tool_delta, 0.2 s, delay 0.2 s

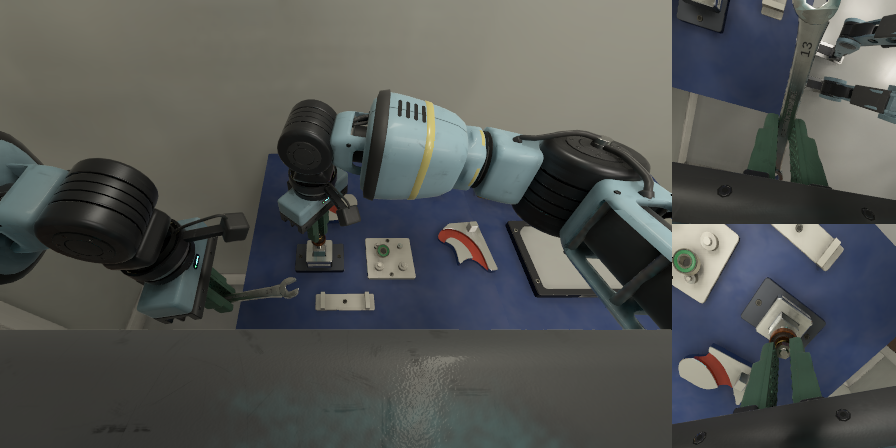R -34 451 310, 0 100 0, -64 -1 -77, 13. L -160 409 165, 21 98 1, 7 0 -100, 12. Base. Head 0 54. Camera 552, 0 81 59, 100 0 0

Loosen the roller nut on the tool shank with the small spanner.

R500500500500500500515 L500500500500500500488 E500500
